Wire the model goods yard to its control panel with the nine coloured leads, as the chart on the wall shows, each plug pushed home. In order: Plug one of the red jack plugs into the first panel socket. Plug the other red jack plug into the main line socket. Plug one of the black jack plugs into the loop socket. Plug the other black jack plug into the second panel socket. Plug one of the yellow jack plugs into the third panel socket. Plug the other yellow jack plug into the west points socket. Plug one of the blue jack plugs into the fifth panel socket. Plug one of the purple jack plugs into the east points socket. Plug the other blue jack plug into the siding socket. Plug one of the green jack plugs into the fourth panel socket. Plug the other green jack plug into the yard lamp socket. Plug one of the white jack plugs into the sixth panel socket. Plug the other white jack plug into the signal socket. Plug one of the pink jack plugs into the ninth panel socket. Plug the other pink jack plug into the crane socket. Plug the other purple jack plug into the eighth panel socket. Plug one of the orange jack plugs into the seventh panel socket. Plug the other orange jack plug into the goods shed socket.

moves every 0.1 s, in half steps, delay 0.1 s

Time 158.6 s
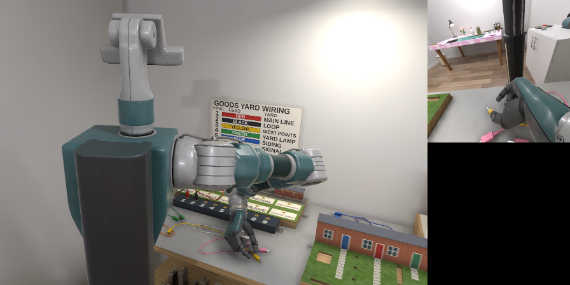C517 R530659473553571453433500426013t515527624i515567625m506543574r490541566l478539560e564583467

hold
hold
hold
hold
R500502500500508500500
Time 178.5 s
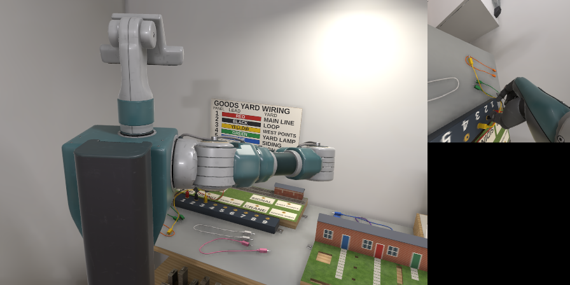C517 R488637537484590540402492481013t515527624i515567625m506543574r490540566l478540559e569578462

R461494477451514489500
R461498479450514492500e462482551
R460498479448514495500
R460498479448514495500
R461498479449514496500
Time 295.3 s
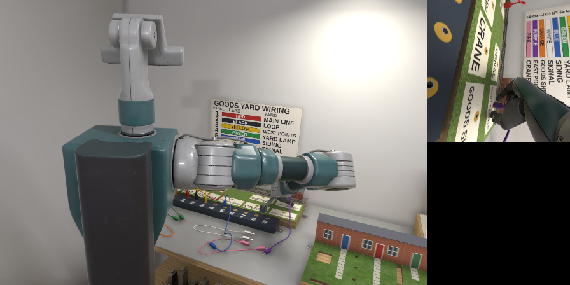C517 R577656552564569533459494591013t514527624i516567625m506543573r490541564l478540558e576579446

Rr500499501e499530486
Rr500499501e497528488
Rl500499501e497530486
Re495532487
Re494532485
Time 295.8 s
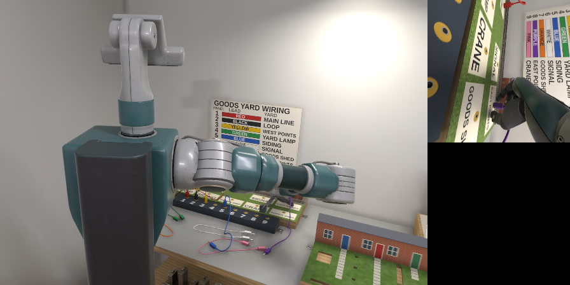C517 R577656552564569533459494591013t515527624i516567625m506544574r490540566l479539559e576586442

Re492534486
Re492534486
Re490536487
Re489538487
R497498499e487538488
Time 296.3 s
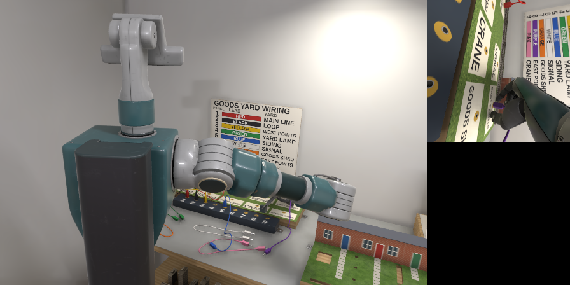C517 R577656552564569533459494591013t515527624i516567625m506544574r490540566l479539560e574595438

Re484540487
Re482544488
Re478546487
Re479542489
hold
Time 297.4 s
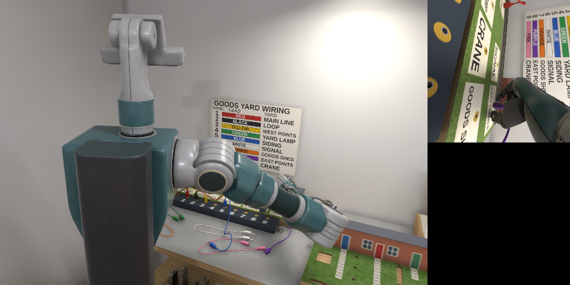C517 R576655552564569534459494591013t515527625i516567625m506544574r490540566l479539560e568609434

R471468481
R460456475501496502500
R455444468499486503500
R450438461496474506500
R447440452494462507500
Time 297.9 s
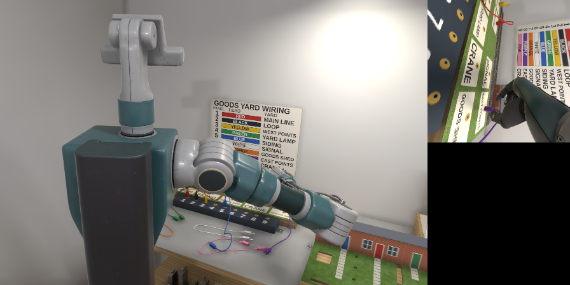C517 R567645546561570538453493588013t515527625i516567625m506544574r490540566l479539560e572604430

R441450444490454508500
R435470438488450509500
R430484437488448509500
R430494437488452509500
R435496439490456508500
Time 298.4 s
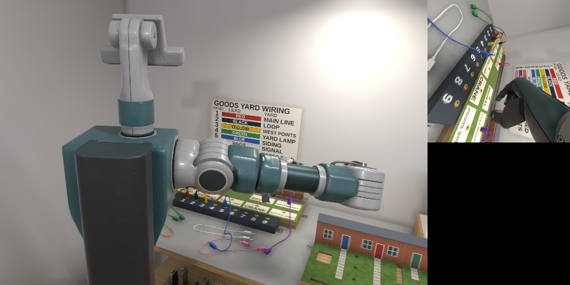C517 R550636532536577552421496561013t515527625i516567625m506544574r490540566l479539560e582577421

R435496438490454506500
R430496437489452504500
R425500435486450503500
R423502436486448503500
R423500436487448501500
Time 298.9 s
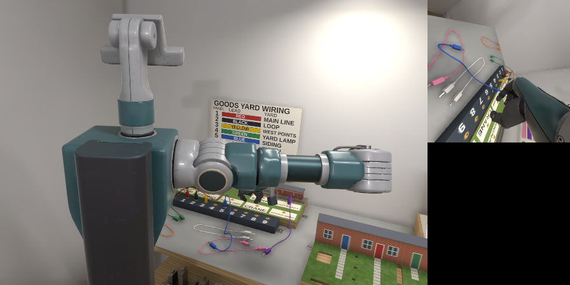C517 R531636515510584553403497522013t515527625i516567625m506544574r490540566l479539560e582566418

R421498436487448499500
R421500436487448499500
R424504438486448497500
R429516444486448497500
R436534452487448494500
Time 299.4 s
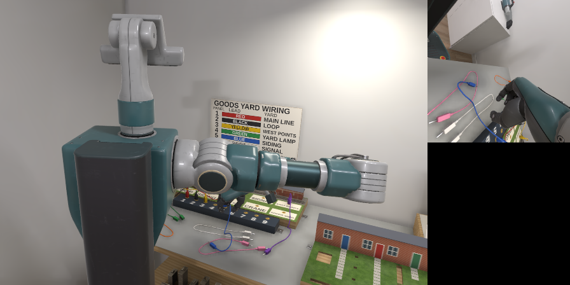C517 R510637497488590542403499475013t515527625i516567625m506544574r490540566l479539560e582572420

R449550462489454494500
R460560470491462493500
R475554480494472496500
R486540486497484497500
R494522491499492498500
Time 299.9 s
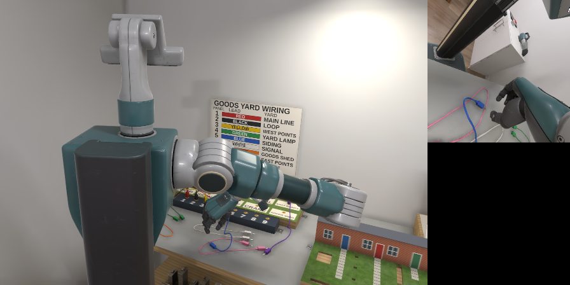C517 R500651489480594529418500443013t515527625i516567625m506544574r490540566l479539560e577593429

R496508495
hold
hold
hold
R499504498506500504500
R502510495513498510500
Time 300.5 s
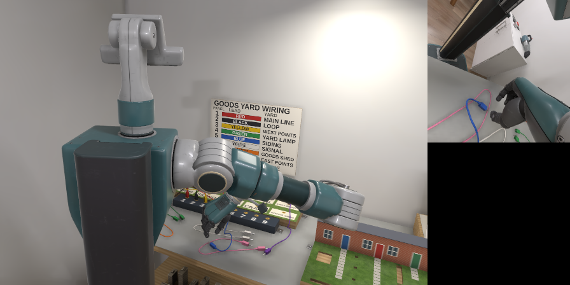C517 R499653488479594529419500441013t515527625i516567625m506544574r490540566l479539560e576595430

R506518493522498517500
R506526493530496522500
R505530491534496525500
R506530493533496524500
R505528496526498518500
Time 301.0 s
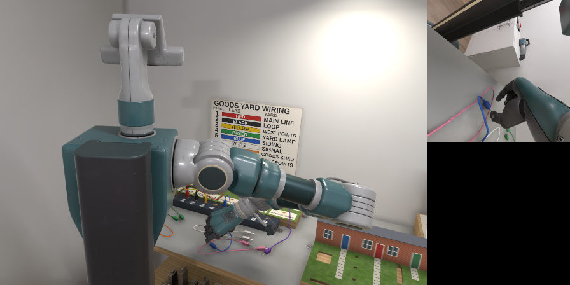C517 R500659487462579548421499439013t515527625i516567625m506544574r490540566l479539560e579590421

R500524496517498510500
R497516497
R497510499503500501500
hold
hold
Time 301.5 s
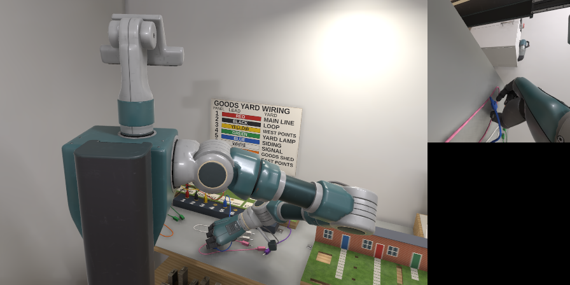C517 R501663487456571556421500438013t515527625i516567625m506544574r490540566l479539560e579590417

hold
R497500499t500506499i500496500
R497502499
Rt500505500i500496500
Rt500503500i500496500
Rt500503500i500496500
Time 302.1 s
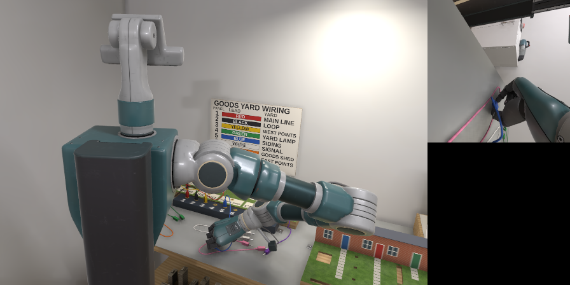C517 R501664487456571556421500438006t515533624i516563625m506544574r490540566l479539560e578591417

Rt500504500i500496500
Ri500496500
Rt499500500i500499500
Rt500509497i501491497m500500499r500500499l500501499
Rt502517494i503483494m500500497r500500497l501500497
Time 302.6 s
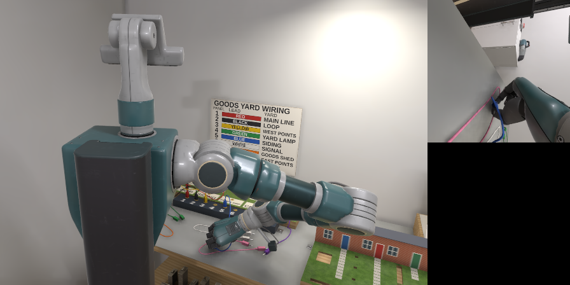C517 R501664487456571556421500438002t515535625i516560626m506544574r490540566l479539560e578591417

Rt503522491i504478491l501500497
Rm500500497r500500497l501501497
Rm500500497r500500497l501501497
Rm500500497
Rm500500497r500500497l500500498
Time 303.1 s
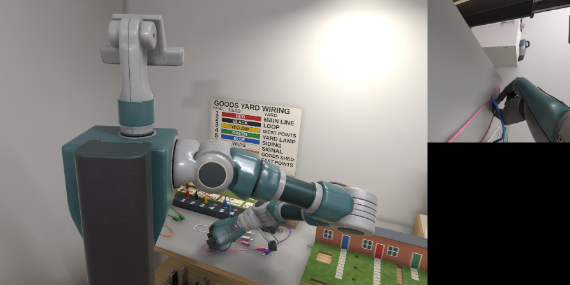C517 R501664487456571556421500438000t515537624i516558625m506544570r490540561l479540555e578591417

R497498497
R497490499m500500497r500501497l500500498
R496478501497502499500
R495458510494508496500
R495440521491516493500m500500497r499501498l500501499
R497422536483528490500
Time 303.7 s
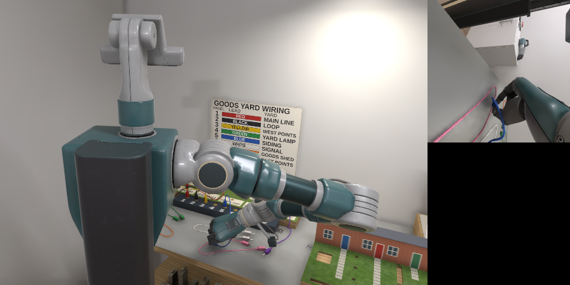C517 R501659488459572555420500440000t515537624i516558625m506544566r490541558l479540552e579588418

R497412546475536486500
R498414555471540486500m500501499r500502499l500501499
R495424558470542488500
R496444562468544491500
R498464565467544493500e480540564
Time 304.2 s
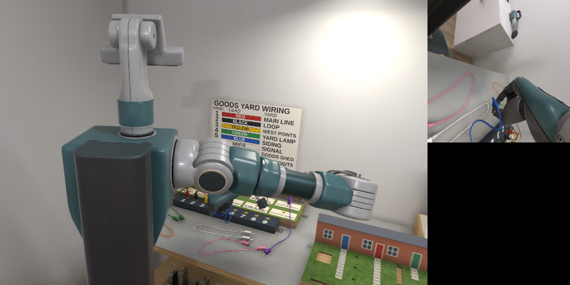C517 R501638501484587546405500468000t515537624i516558625m507545563r490543556l478542551e579586425

R496482566466544496500
R496492566467544498500
R498498565468544500500
R498498565468544502500
R500498566468544506500
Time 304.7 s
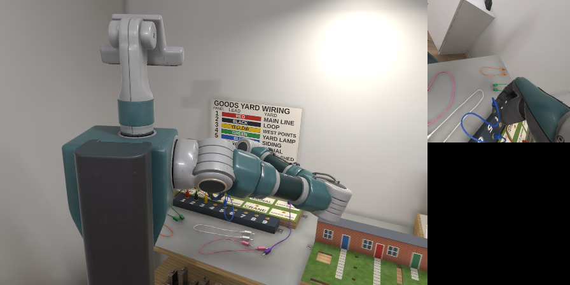C517 R502634518501598520400500508000t515537624i516558625m507545563r490543556l478542551e572597444

R502500566469542508500
R505498567469542510500
R505498567471542514500
R505498567472542515500
R503498568474544517500
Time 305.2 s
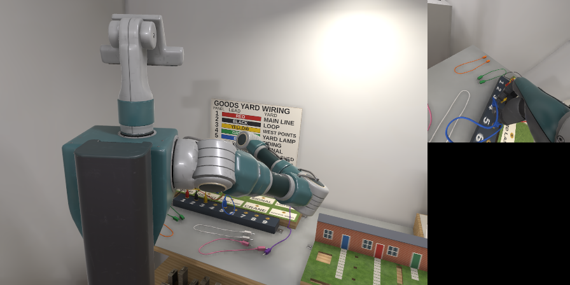C517 R503634536494599490411500547000t515537624i516558625m507545563r490543556l478542551e562601459

R502498566475544518500
R503498563478542521500
R507500562479542523500
R507502562482544524500
R505504562482544526500
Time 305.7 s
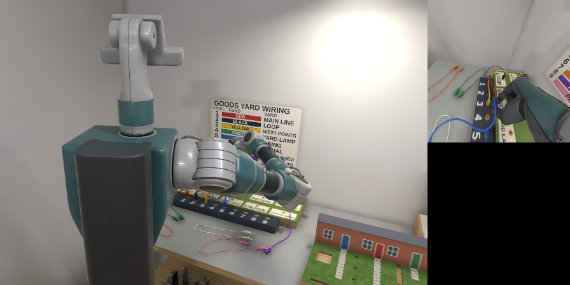C517 R504634553468591474437500577000t515537624i516558625m507545563r490543556l478542551e554602470

R504508561485542527500
R505522556489540528500
R506540547493538526500
R505550535495530519500
R502552523497520514500
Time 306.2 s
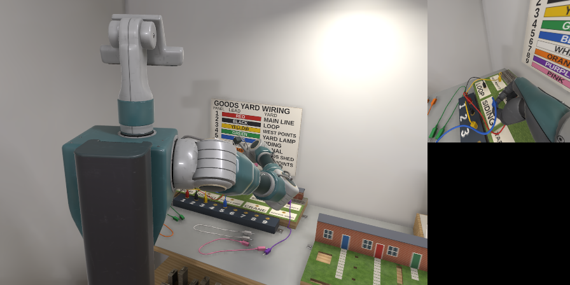C517 R504638570437575480470500595000t515537624i516558625m507545563r490543556l478542551e546606474

R498540512498510507500
R498526501
R499510496
R499502496
hold
